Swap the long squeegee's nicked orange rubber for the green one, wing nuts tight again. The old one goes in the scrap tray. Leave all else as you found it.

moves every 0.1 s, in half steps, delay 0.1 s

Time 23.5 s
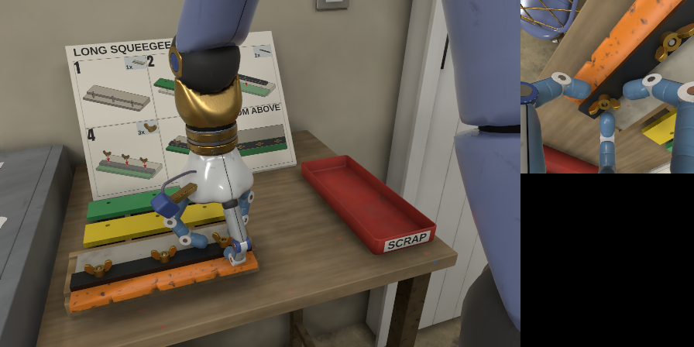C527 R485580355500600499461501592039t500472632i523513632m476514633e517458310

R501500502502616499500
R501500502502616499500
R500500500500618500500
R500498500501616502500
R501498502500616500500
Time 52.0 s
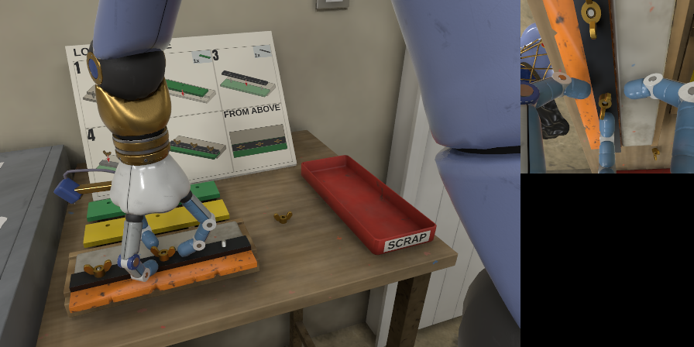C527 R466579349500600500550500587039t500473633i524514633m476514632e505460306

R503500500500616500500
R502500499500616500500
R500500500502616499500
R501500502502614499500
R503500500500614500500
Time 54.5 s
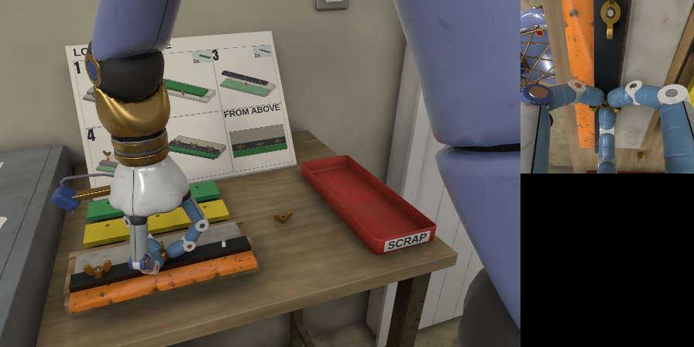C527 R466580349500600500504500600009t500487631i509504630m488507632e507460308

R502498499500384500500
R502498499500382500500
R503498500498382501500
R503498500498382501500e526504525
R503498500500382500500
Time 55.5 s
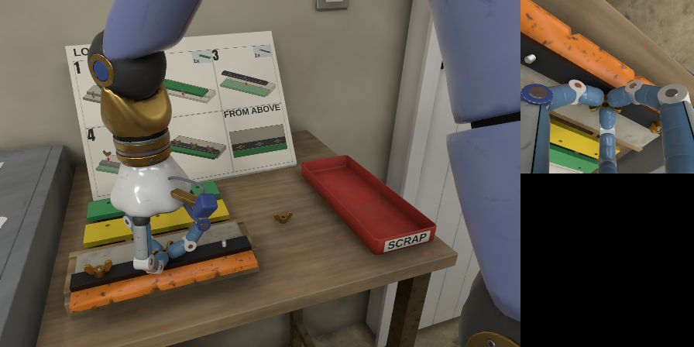C527 R466579348500600500418500443009t500487631i509504630m488507632e519462319

R501498502500430500500
R501496502500472500500
R501496502
R500494503
Rt500505497i492497495m511494492
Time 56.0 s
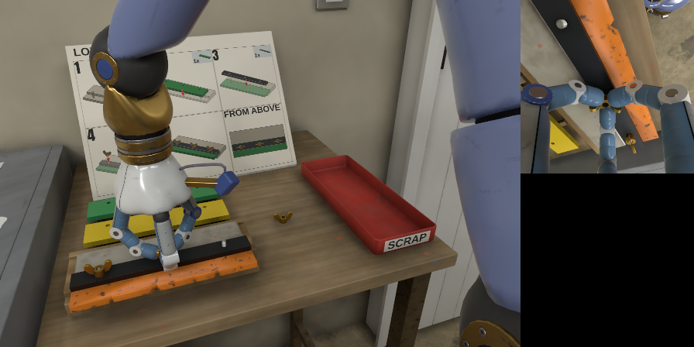C527 R467579348500600500440501420009t500487631i509504630m488507632e521463320

Ri491497494m512493491
hold
hold
R500494500
R503488500500502500500
R512482506500512500500
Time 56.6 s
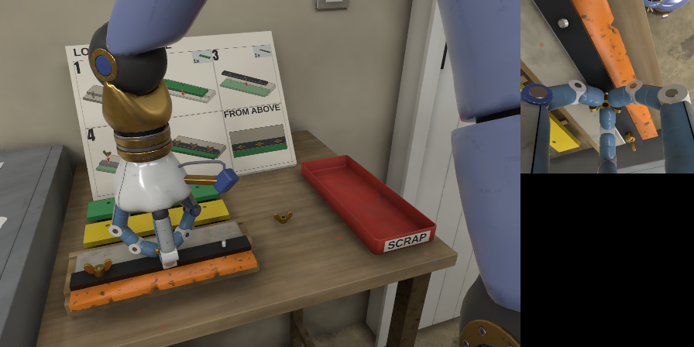C527 R466578348500600500440501420009t500487631i509504630m488507632e521462320

R528480514498526501500t500503499i494499498m509495494
R557484530498548501500
R584490545500566500500i494499497
R598498554500576500500t500504498m510495493
R605502556499582498500t500505497i493498495m511494492
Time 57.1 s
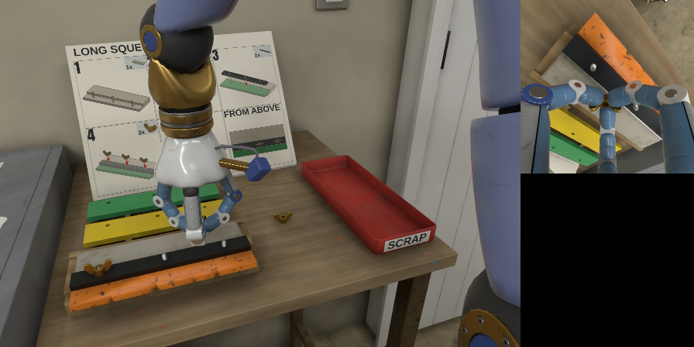C527 R483574357500600500410500456009t500487631i509504631m488507632e528459315

R605500556499582498500t500506496i492497494m512494490
R601500554502578499500i491497494m513493490e531500502
R592510549502570499500
R576528538499556498500
R551552524499538498500
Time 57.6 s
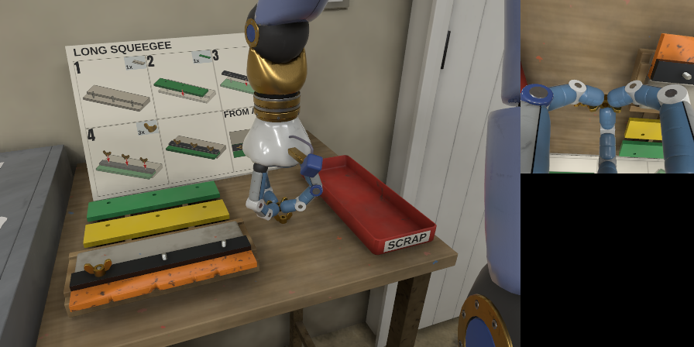C527 R507577370500600499402500520008t500487631i509504630m488507632e535460317

R528568511502520499500
R512564503502508499500
R504548499502504499500t500504498i493498496m510495493
R502532499t500501499i498499499m504498498
R500520500t500499500i501500500m499500500
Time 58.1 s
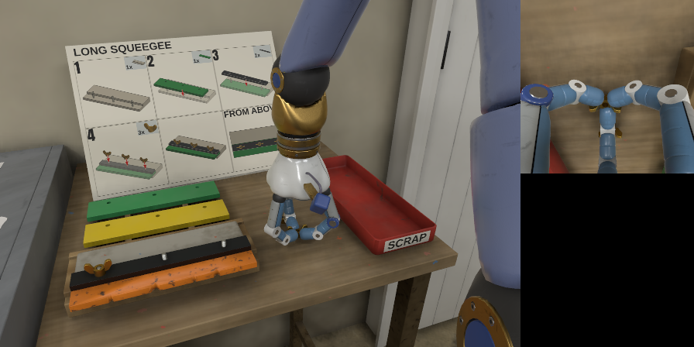C527 R512591372500600499405500530008t500487631i509504630m488507632e535465325

Rt500498500i501501500
R499502498t500498500i502501500m498501500
Rt500498500i502502500m498501500
Rt500494500i507505500m495503499
Rt500488501i512508501m490505500
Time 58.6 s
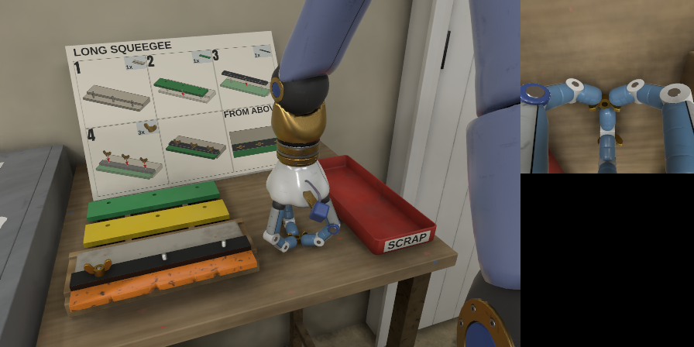C527 R511592372500600500405500530016t500483631i512506631m485509632e534466327

Rm492505500
Ri508505502
hold
R500498500m499500500
R500494500
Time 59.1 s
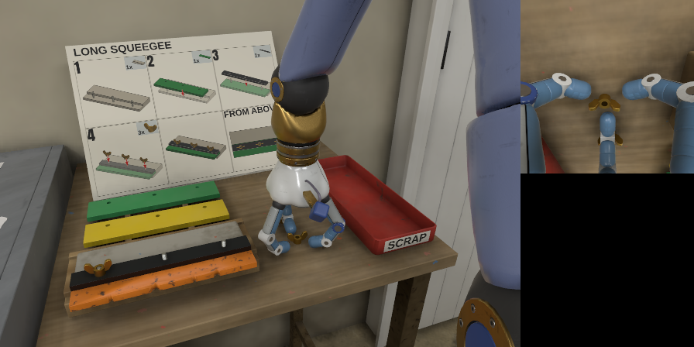C527 R511592372500600500405500530038t500473632i523513633m477514632e534466327

R500488500
R497472500500502500500
R494454499500504500500
R486432495500514500500
R476424488500528500500
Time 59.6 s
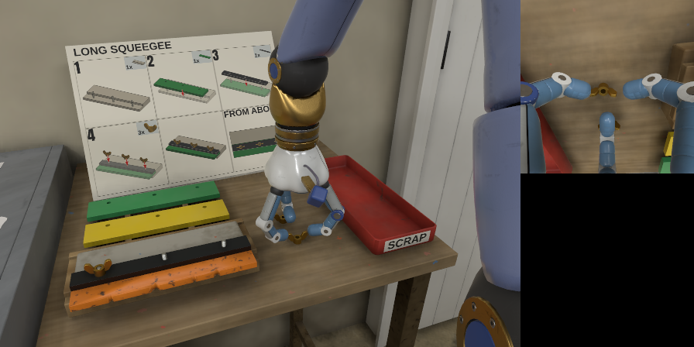C527 R511585372500600500405500532038t500473632i523513633m477513632e534463323

R450438477500550500500
R425462466498570501500
R402484456498586501500
R392496449498594501500
R390502447500598500500
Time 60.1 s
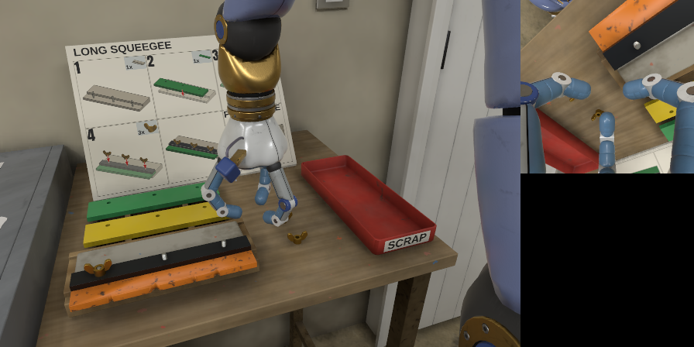C527 R490573362500600500445500584038t500473632i523513633m477513632e524457311

R392502449500598500500
R392500449500598503500
R390498447500598503500
R391498444500598500500
R395498446500594500500
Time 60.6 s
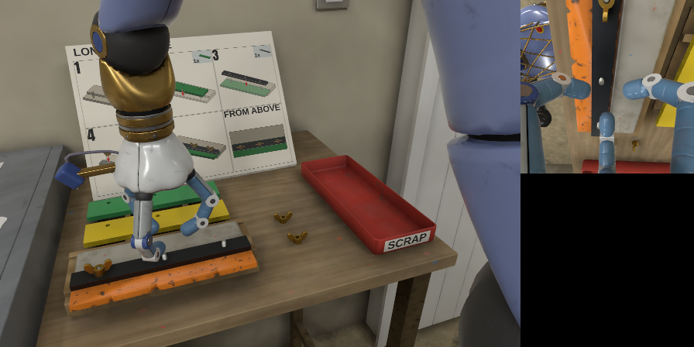C527 R462574348501600500530500595038t500473632i523513633m477513632e508459306

R414498455501578502500
R439498468500556503500
R468498484500530503500
R489500496
hold
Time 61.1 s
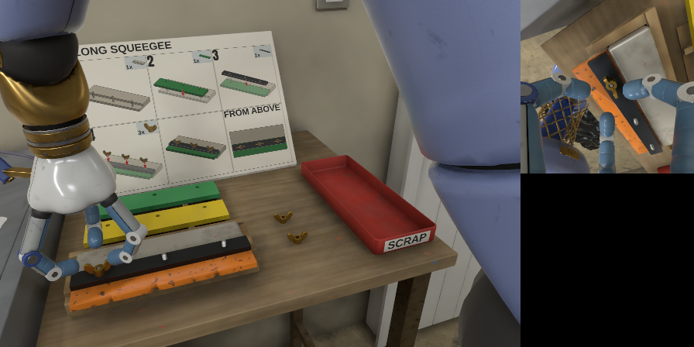C527 R448573341500600500567500574038t500473632i523513633m477513632e500461303

hold
R500506503500500500500e502504509
R499514506500502500500
R499520506
R500522503t500504500i498499500m502499500
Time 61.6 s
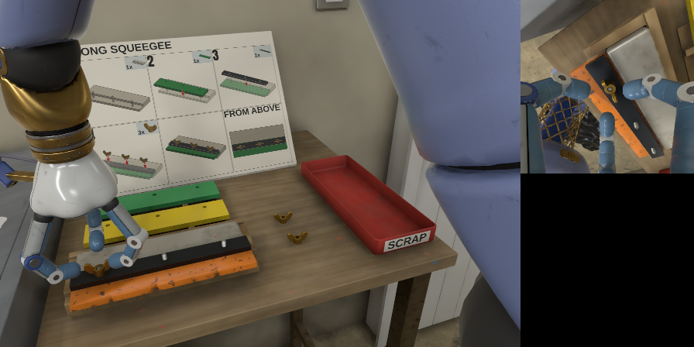C527 R448576342500600500568500574038t500473632i523513633m477513632e499462305

R500520500t500509500i493496500m507496500
R501518502t500512500i490494500m510494500
Rt500510500i489494500m510494500
R500502500t500508500i495497500m505498500
Rt500501500i495497500m505498500
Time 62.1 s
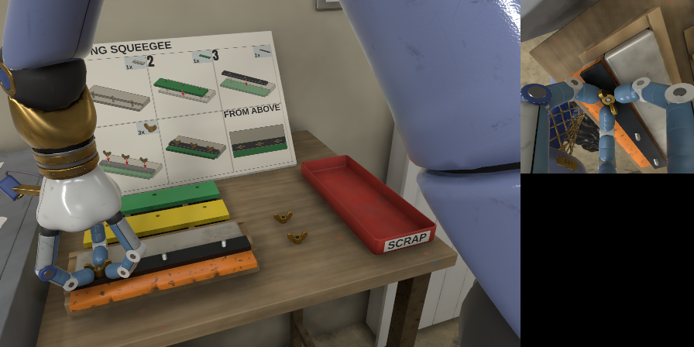C527 R448580342500600500568500574016t500485632i514508633m486508633e498464306

Rt500502500i500500499m503498500
R500500500500492500500t500499498i496498497m503498498
R501500502500450500500t500504497i492495494m506496495
R501500502500406500500t500507495i487492491m510494491
R501498502500384500500i487492490m511495491
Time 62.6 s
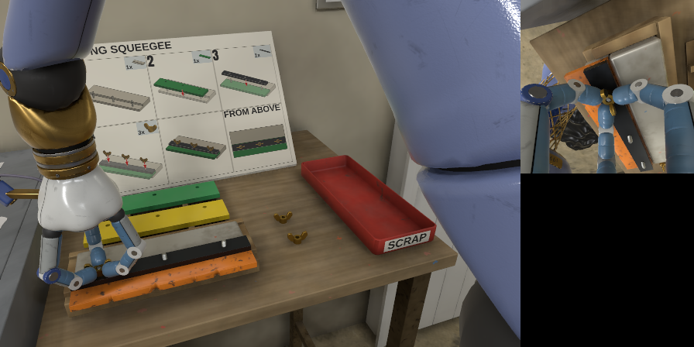C527 R448580342500600500549500587011t500487631i512508632m488505632e498464307

R500498503500378500500t500507496i487492491m512496492
R501498504500376500500
R501498504500376500500
R500498503500378500500i488491491m513497491e522508533
R500498503500380500500
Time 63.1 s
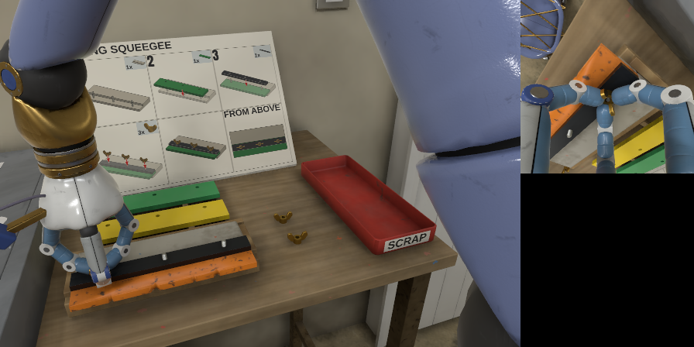C527 R448580343500600500436500576009t500488631i511508632m489504632e504465315

R500498503500378500500
R498498501500378500500
R498498501500376500500
R498500501500378500500
R498500501500378500500
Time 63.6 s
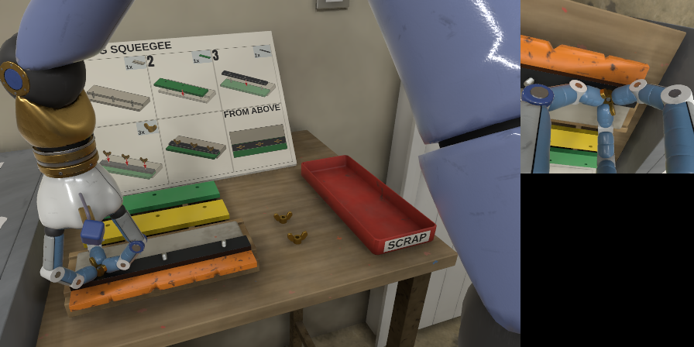C527 R447579343500600500401500488009t500488631i512508633m489504632e508467321

R497500500500378500500e523522538
R497500500500378500500
R497500500500378500500
R499500498500378500500
R499500498500378500500
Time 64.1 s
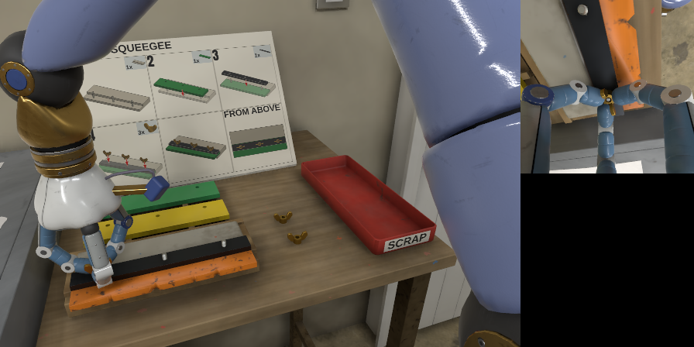C527 R447579343500600500477500403009t500488631i512508633m489504632e515473332

R499500498500378500500
R499500498500384500500t500505497i490493493m509498493
R499500498500420500500t500502499i496497498m503499498
R499500498500458500500t500499500i501500500m499500500
R500500500498484501500t500498500i501500500m499501500
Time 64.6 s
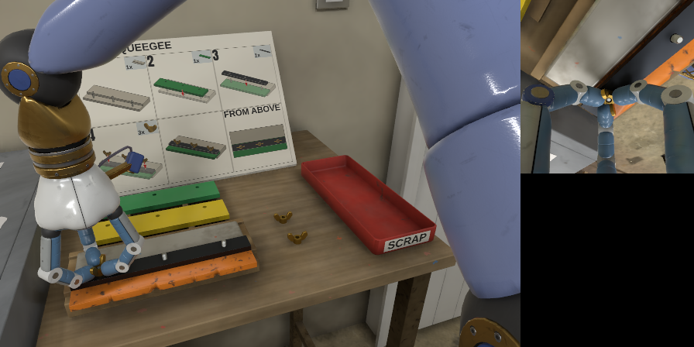C527 R447579342500600501554501416009t500488631i512509633m489504632e518478337

R500500500498504501500t500497500i502500499m498502500
R500500500500546500500t500497500i502500499m498502500e495492494
R500500500500590500500t500494501i505502500m494505500
R500500500500612500500t500488501i511505499m489508500
R501500502500616500500t500488502i509505500
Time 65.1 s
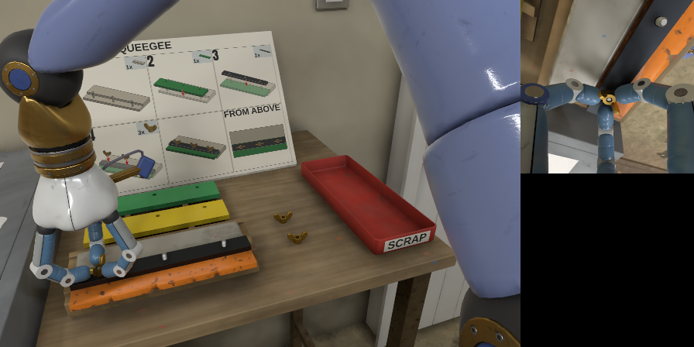C527 R446579342500600500508500400023t500481632i517511633m483508632e516475334

R503500500499616498500t500489501i506503500m493505500
R502498499500616500500t500495501
R500498500500616500500t500499500
R500498500500616500500t500501500m500501500
R501498502500616500500e484488475
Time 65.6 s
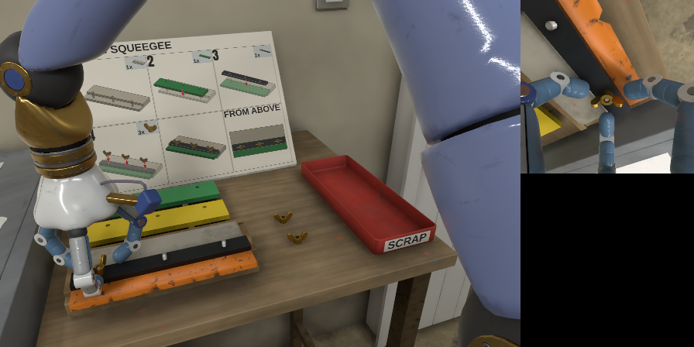C527 R447579343500600500417500444039t500472633i523514632m476513632e510469325

R501500502500616500500t500501500
R501500502500616500500
R501500502500616500500
R503498500500616500500
R502498499500616500500
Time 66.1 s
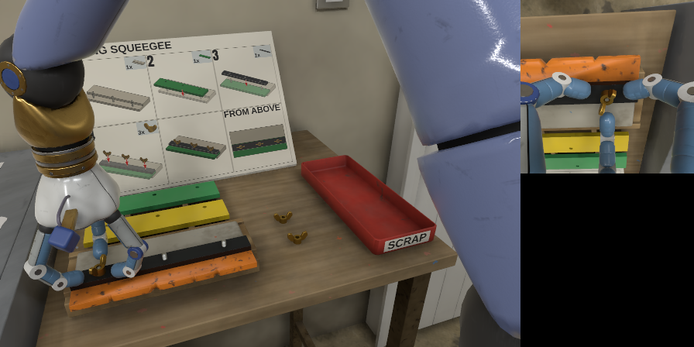C527 R447579343500600500410500544038t500472633i523514632m477514632e506466318

R500498500500616500500
R500500500500616500500
R501500502500616500500
R501500502500616500500
R500500500500616500500
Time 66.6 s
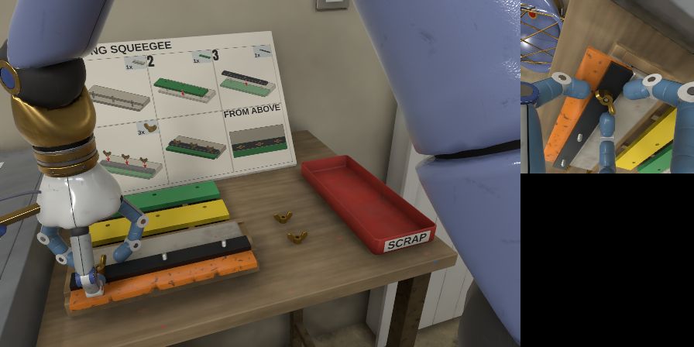C527 R448579343500600500494500600038t500473633i523514632m477514632e500464311

R502500499500616500500
R502500499500616500500e488496481
R502500499500616500500
R503500498500616500500
R503500498502614499500
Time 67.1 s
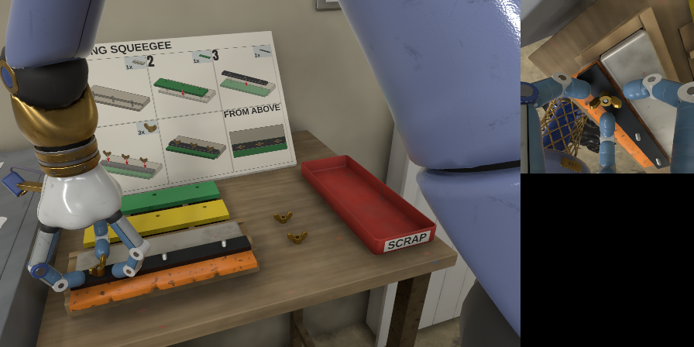C527 R448580343499600499584501554038t500473633i523514632m477514632e496464306

R502498499502616499500
R499498498500610500500t500503500i498498500m502499500
R499498498500578500500t500509500i493496500m507496500
R502500499500540500500t500512500i490494500m510494500
R503500500500514500500t500511500i490494500m510494500
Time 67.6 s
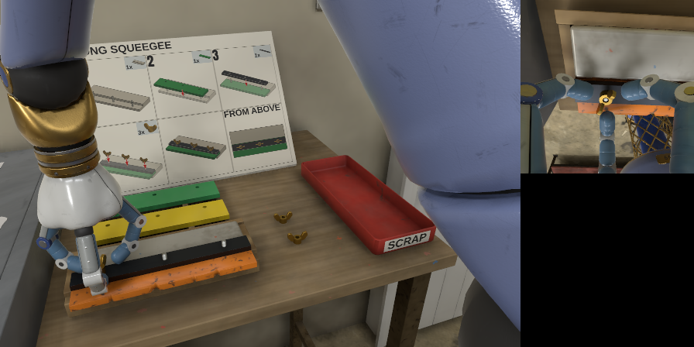C527 R448579342499600500598500479026t500480633i518511633m482511633e493464300

Rt500506500i496498500m506496500
R500500500t500499498i497498498m502499498
R500500500t500501496i495497495m505497495
R500500500500492500500t500505494i491495492m509495492
R500500500500454500500t500505496i493496494m507496494
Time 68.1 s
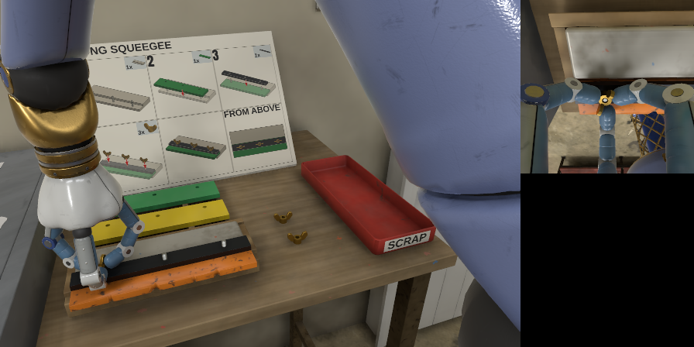C527 R448579342500600500598500480010t500484630i510506629m490506629e493464301

R500500503500412500500t500506498i494496497m506496497
R500498503500388500500m505497498
R500498503500382500500i496495498
R498500501500382500500i496494497m506497497e522502529
R498502501500384500500t500506498i496493497
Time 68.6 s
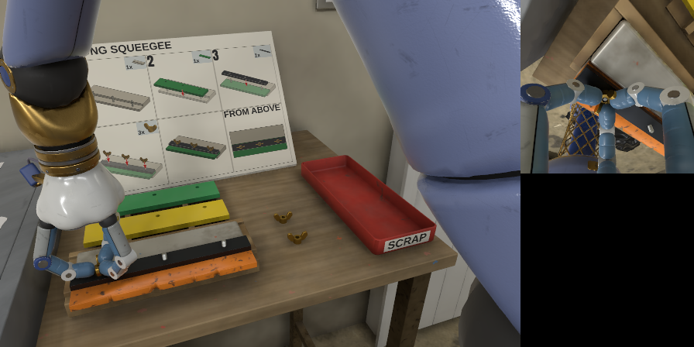C527 R448579343500600500575500566009t500485631i508507630m490506630e497464306

R498502501500382500500
R498502501500384500500t500506497
R498502501500382500500
R498504501500384500500
R499504498500384500500
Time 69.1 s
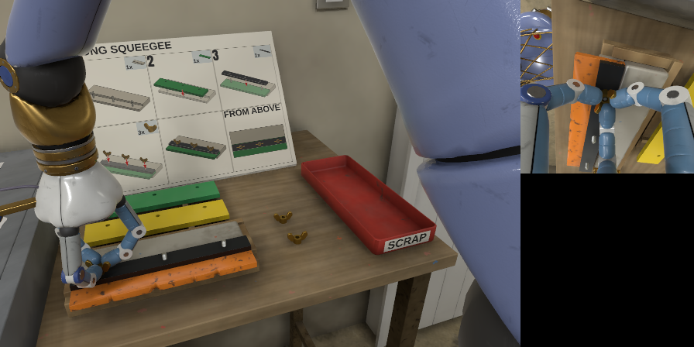C527 R447579344500600500479500598009t500485631i508507630m490505630e501464312

R499504498499384498500
R499504498499384498500
R499504498500384500500i497492496e521510534
R500504497498384501500
R500504497499384498500
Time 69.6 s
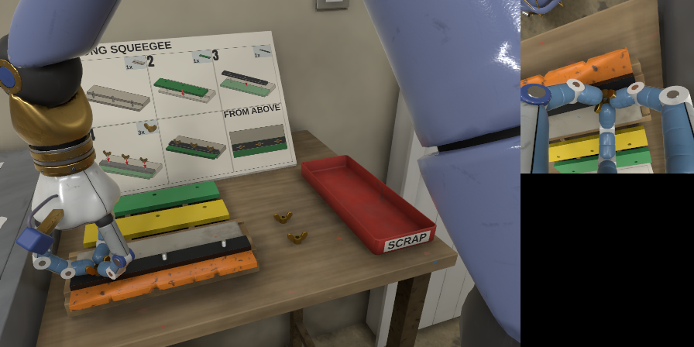C527 R447579343500600500405500530008t500485631i508507630m491506630e506466319

R500504497500384500500
R502504499500384500500
R502504499500382500500
R502504499499382498500
R502504499499382498500
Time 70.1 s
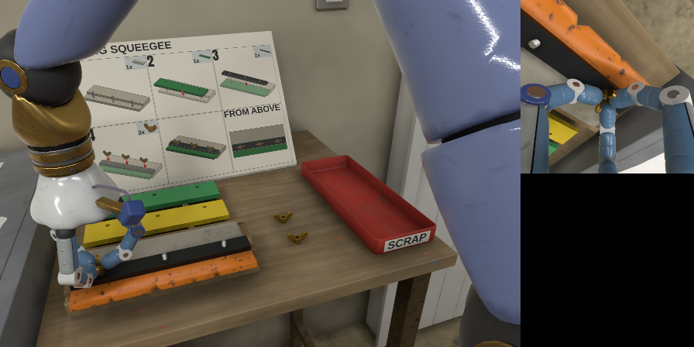C527 R446579342500600501420500440008t500485631i509507630m491506630e510469325

R504506499500384500500i497491496m505497497e525524536
R504504499500384500500
R503504500499384498500
R503506500499384498500
R504506502498390501500t500505497i498493497m504498498
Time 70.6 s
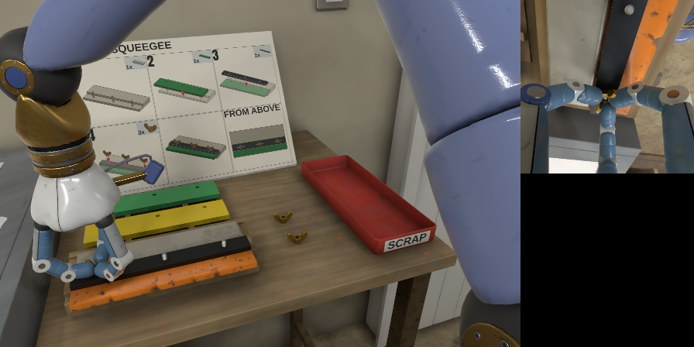C527 R447579342501600501513501401008t500485632i509507631m491506630e516474333

R501504502498422501500t500502499i499498499m501499499
R501504502500458500500t500499500i501500500m499500500
Rt500498500i501501500m499501500
R501504502499504498500t500497500i502501500m498501500
R501504502499548498500t500497500i503501500m497502500
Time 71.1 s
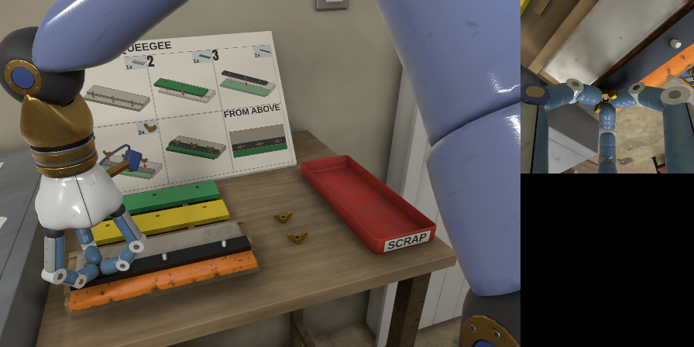C527 R448579342500600501557501418010t500484631i509508630m490506630e519478337

R500502500500590500500t500494500i508503501m493504501e486482481
R499500498500612500500t500489502i515506502m486508502
R497500500500616500500t500492501i512505502m484508502
R496500501500616500500t500495501i508503501m485506502
R497500500500618500500m493502501
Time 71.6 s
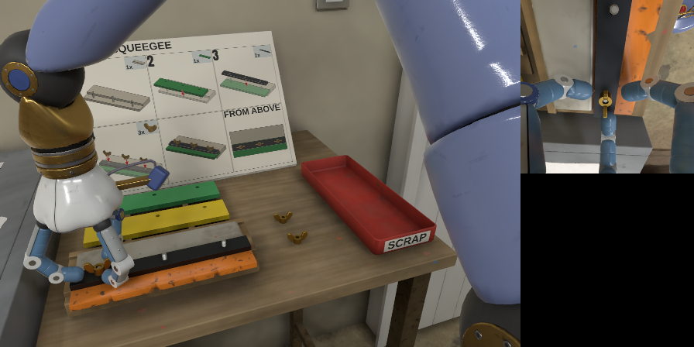C527 R447580342500600500467500406039t500474633i523514632m475515632e514472331

R500498500500618500500t500499500i501500500m501499500
R500498500500616500500m504498500
R500498500500616500500
R500500500500616500500
R498500501500616500500e482492476
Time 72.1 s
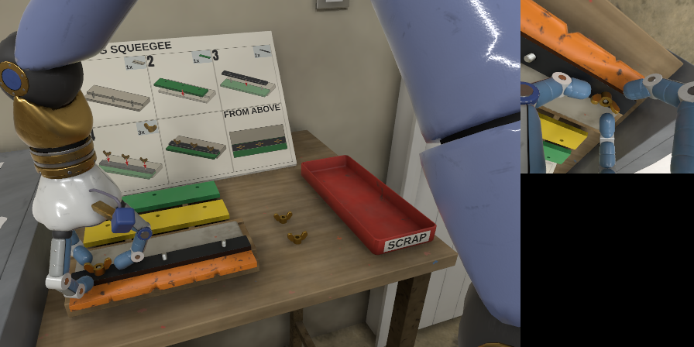C527 R447579342500600500402500482039t500473633i523514632m476514632e508467322

R498500501500616500500
R500498503500616500500
R501498502500616500500
R501500502500616500500
R500500500500616500500
